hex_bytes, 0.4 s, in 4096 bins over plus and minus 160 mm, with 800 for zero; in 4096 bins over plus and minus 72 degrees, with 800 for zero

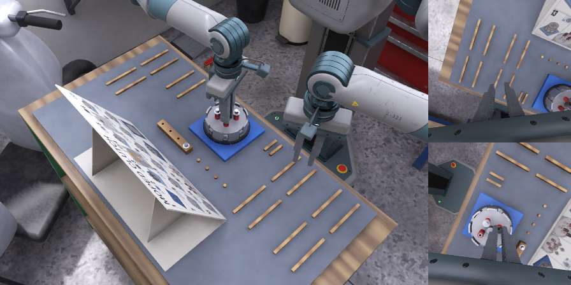R 30 797 674, 0 100 0, -50 0 -87, 10. L 205 749 506, 0 100 0, -95 0 32, 24. Camera 909, 0 81 59, 100 1 0

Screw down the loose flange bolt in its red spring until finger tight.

7FA7FE7F57FD7F7804CE18007FF800800800800D0C
